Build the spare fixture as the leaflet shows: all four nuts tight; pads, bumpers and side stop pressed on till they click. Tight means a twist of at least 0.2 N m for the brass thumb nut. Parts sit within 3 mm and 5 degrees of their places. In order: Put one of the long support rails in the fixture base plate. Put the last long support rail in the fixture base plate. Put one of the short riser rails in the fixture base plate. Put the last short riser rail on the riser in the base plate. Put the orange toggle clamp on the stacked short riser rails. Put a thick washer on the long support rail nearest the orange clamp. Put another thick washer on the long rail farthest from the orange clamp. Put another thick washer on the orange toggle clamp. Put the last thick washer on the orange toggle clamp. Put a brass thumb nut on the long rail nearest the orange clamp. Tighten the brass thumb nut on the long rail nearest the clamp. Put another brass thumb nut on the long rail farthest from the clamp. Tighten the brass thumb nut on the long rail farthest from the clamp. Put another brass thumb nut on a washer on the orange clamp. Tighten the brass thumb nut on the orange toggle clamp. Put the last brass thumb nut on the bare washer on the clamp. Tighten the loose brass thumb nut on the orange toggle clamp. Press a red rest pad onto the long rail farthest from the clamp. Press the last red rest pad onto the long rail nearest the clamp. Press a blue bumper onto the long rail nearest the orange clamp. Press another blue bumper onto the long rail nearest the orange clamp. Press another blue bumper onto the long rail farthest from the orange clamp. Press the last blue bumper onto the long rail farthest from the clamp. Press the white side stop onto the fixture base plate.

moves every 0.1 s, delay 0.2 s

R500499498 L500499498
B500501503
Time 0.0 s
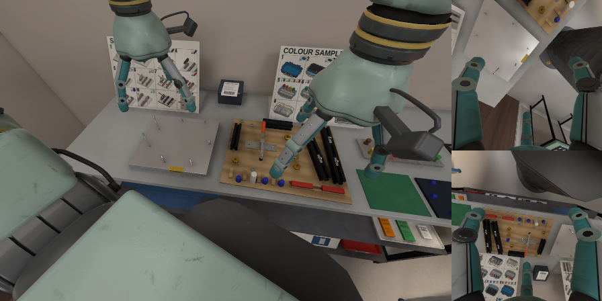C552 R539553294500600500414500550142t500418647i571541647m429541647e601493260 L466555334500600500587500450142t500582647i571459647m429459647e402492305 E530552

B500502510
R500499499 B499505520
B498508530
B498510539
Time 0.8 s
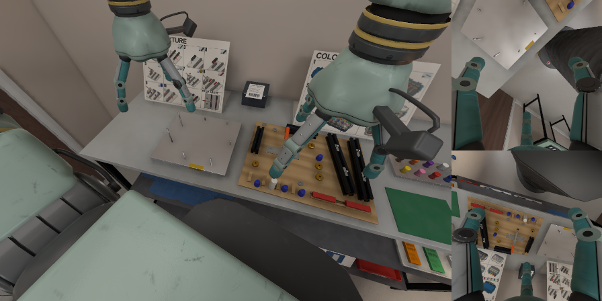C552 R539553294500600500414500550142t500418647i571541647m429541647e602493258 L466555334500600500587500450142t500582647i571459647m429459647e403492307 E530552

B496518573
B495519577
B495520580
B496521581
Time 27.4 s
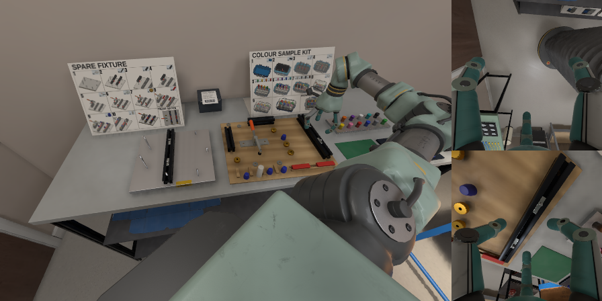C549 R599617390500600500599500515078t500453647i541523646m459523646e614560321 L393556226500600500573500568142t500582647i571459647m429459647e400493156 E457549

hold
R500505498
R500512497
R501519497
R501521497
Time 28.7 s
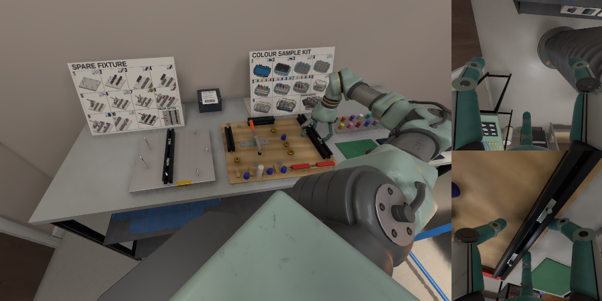C549 R600629389500600500599500515078t500453647i541523646m459523646e614564321 L393556226500600500573500568142t500582647i571459647m429459647e400493156 E457549

Rt500505500
Rt500505500i496498500m504498500
Rt500505500i496498500m504498500
Rt500505500i496498500m504498500
Rt500505500i496498500m504497500
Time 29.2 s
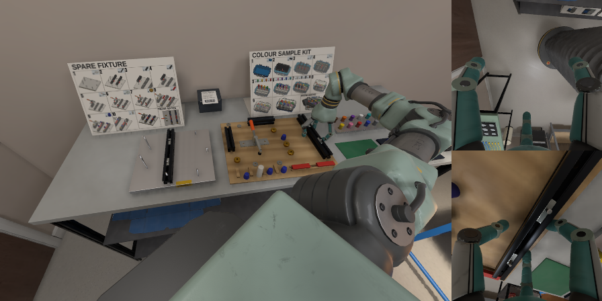C549 R600629389500600500599500515069t500458647i537521646m463521646e614564321 L393556226500600500573500568142t500582647i571459647m429459647e400493156 E457549

Rt500505500i496497500m504497500
Rt500505500i496497500m504497500
Rt500505500i496497500m504497500
Rt500505500i496497500m504497500
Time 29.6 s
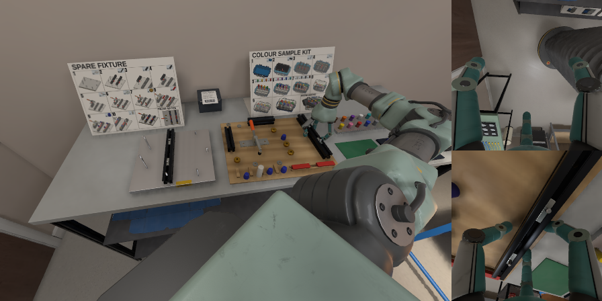C549 R600629389500600500599500515056t500466647i532519646m468519647e614564321 L393556226500600500573500568142t500582647i571459647m429459647e400493156 E457549

Rt500505500i496497500m504497500
Rt500505500i496497500m504497500
Rt500505500i496497500m504497500
Rt500501500i501500500m505497500
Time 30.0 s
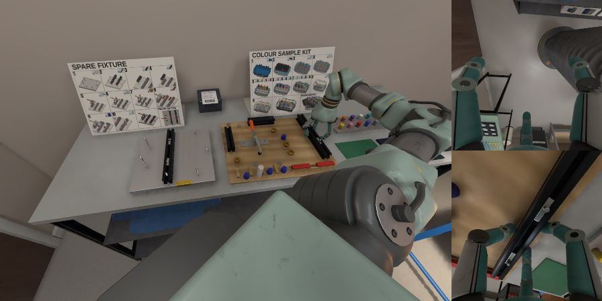C549 R600629389500600500599500515047t500471647i528516647m472516647e614564321 L393556226500600500573500568142t500582647i571459647m429459647e400493156 E457549

Rm505497500
Ri501500500m505496500
Rm505496500
Rm506495499
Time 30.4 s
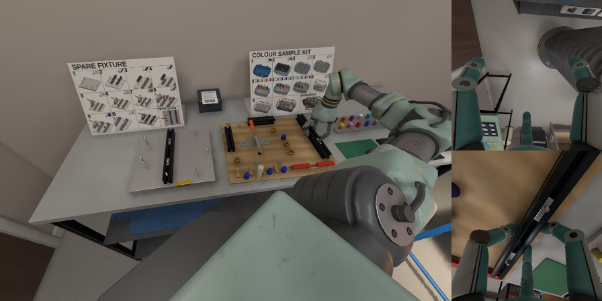C549 R600629389500600500599500515044t500472647i528516647m476515647e614564321 L393556226500600500573500568142t500582647i571459647m429459647e400493156 E457549

Rm506495499
Rt500502499i499499499m503497498
Rt500508497i492495497m508493496
R500496498t500514495i485492495m514489493
R500493498t500517493i483490493m517487490
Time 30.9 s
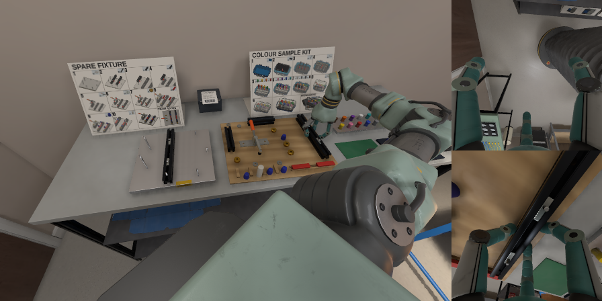C549 R600629389500600500599500515041t500471647i527516646m480514647e614564321 L393556226500600500573500568142t500582647i571459647m429459647e400493156 E457549

R500488498t500517493i489491495m513487492
R499483499i496492497m507487494
R499479499t500516494i500493499m504486496
R499477499i500492499m503485496
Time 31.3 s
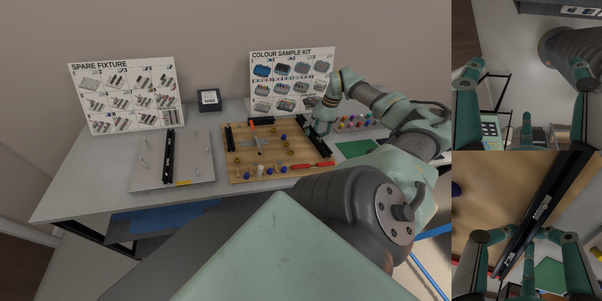C549 R600628389500600500599500515027t500472647i515512643m489513644e614563320 L393555226500600500573500568142t500582647i571459647m429459647e400493156 E457549

R500480498
R500485498i501491498m502484495
hold
R500495499t500518493i502491499m501484496
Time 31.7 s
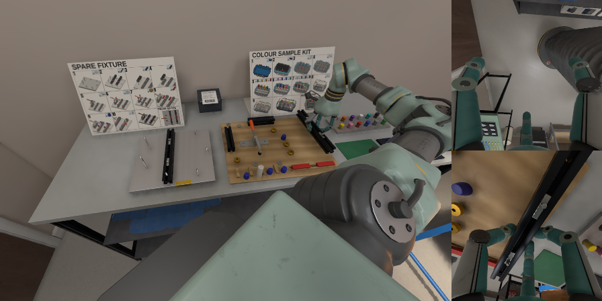C549 R600621389500600500599500515027t500472647i516512643m488512644e614561320 L393556226500600500573500568142t500582647i571459647m429459647e400493156 E457549

hold
Ri503492499m500484496
hold
R498496498
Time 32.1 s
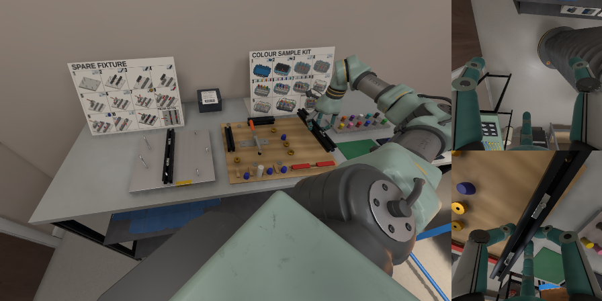C549 R600619389500600500599500515028t500471647i516511643m488511644e614561320 L393556226500600500573500568142t500582647i571459647m429459647e400493156 E457549

R493491497t500519492i504491499m500485496
R484485495
R471482493500500501500e498501502
R459482491
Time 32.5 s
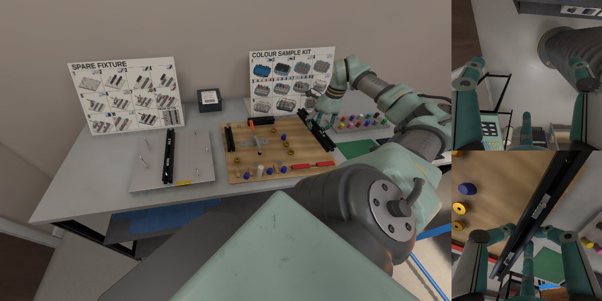C549 R599618389500600500599500515028t500471647i517511643m488511644e614561320 L393556226500600500573500568142t500582647i571459647m429459647e400493156 E457549

R448484489
R441486487501500501500
R437487485
R437488484
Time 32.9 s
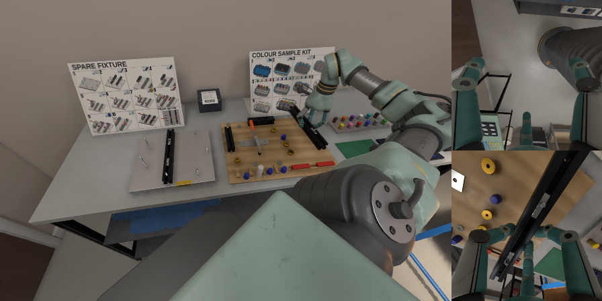C549 R585613386500600500599500515028t500470647i518510643m488511644e613560322 L393556226500600500573500568142t500582647i571459647m429459647e400493156 E457549

R437489484
R437491485
R437493485
R436494485500500502500i502491499m499486497
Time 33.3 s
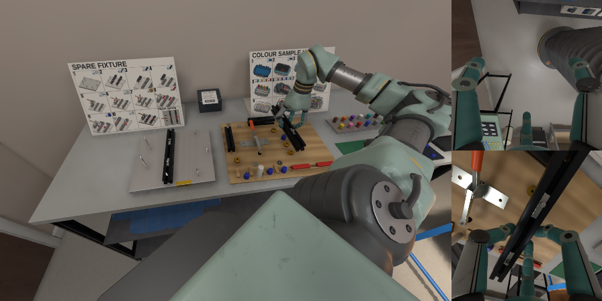C549 R559609381500600501599500515029t500470647i518510643m488511644e607555331 L393556226500600500573500568142t500582647i571459647m429459647e400493156 E457549

R437494485
R437494485e463476530
R437495485e459474530
R437495486501501501500
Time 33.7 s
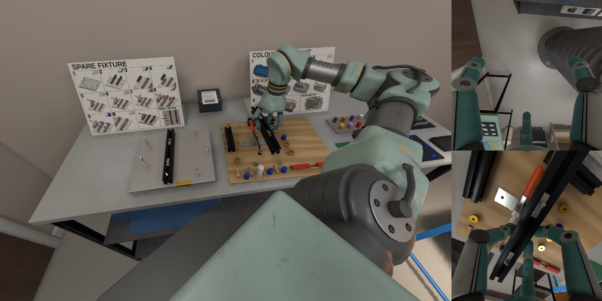C549 R536608376499600501599501515029t500470647i518510644m488511644e596548341 L393556226500600500573500568142t500582647i571459647m429459647e401493156 E457549

R437497486
R436497485
R435499484500500502500
R436500484
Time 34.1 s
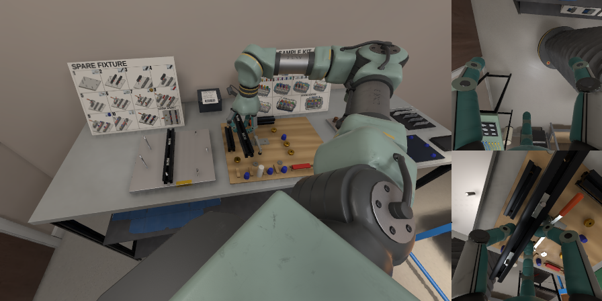C549 R516607372499600502599501514029t500470647i518510644m488511644e584540349 L393555226500600500573500568142t500582647i571459647m429459647e401493156 E457549

R440502485
R446503487
R454505489e454496509
R462506491501500501500
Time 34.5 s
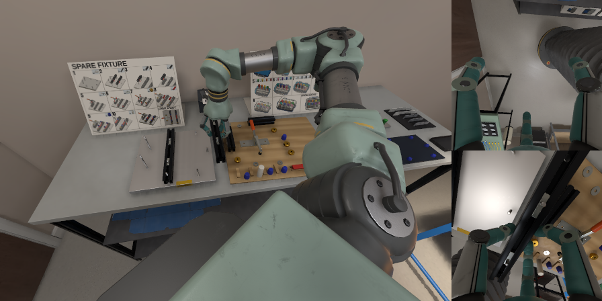C549 R492608366498600502599502514029t500470647i518510644m488511644e563537357 L393555226500600500573500568142t500582647i571459647m429459647e401493156 E457549

R474508493
R483508495
R492505497
hold
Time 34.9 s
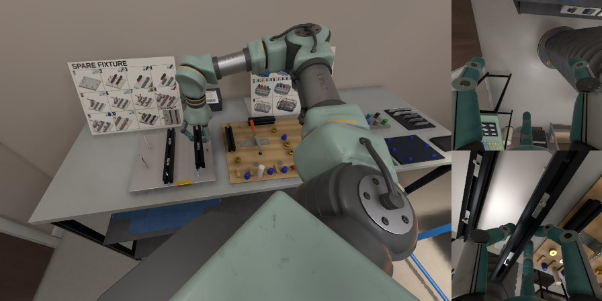C549 R477611363497600503599502514029t500470647i518510644m488511644e547536360 L393555226500600500573500568142t500582647i571459647m429459647e402493156 E457549

R500499499500500501500
hold
hold
hold
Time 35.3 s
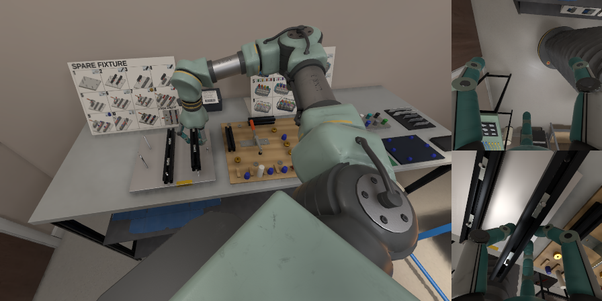C549 R475612362497600503599503514029t500470647i518510644m488511644e546537360 L393555226500600500573500568142t500582647i571459647m429459647e401493155 E457549

hold
R502498500
hold
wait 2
R501499499501501500500
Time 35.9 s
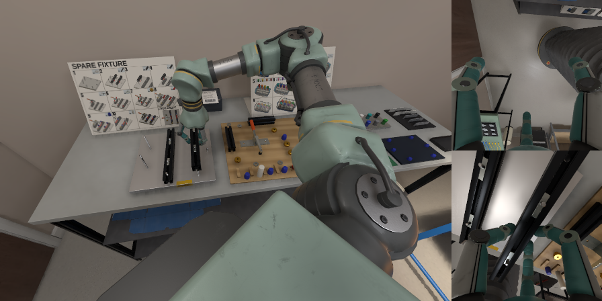C549 R475613363497600502599503514029t500470647i518510644m488511644e546537360 L393555226500600500573500568142t500582647i571459647m429459647e401493156 E457549

R501500499502501499500
R501501498
R501502499
R501504499501500500500
R501506499
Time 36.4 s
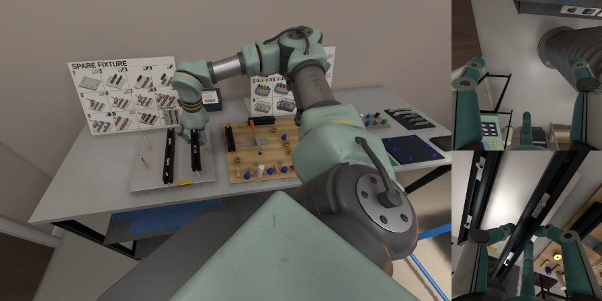C549 R476613363497600504599502513029t500470647i518510644m488511644e546537360 L393555226500600500573500568142t500582647i571459647m429459647e401493156 E457549

R501505499
R501504499
hold
hold
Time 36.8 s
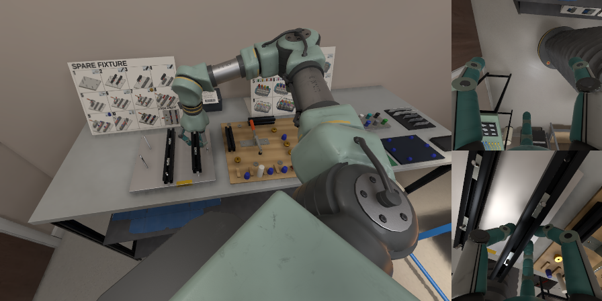C549 R476616363498600505599502513029t500470647i518510644m488511644e545538361 L393555226500600500573500568142t500582647i571459647m429459647e401493156 E457549

hold
R500502499
R500507499
R500511499
